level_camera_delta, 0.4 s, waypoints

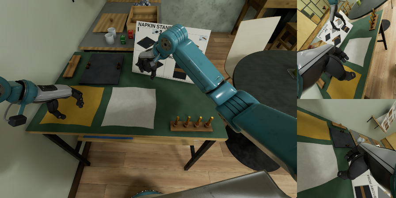R -4 417 474, 0 100 0, -63 0 77, 49, tips 15 15 124, 21 79 125, 4 79 125. L -272 415 278, 0 100 0, -63 0 -77, 49, tips 15 -15 124, 21 -79 125, 4 -79 126. Base. Head -12 52. Camera 630, 0 79 62, 100 0 0

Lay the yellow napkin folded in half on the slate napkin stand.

R500500500500500500501t500500500i500500500m500500500 L500500500500500500501t500501500i500500500m500500500 B548516620
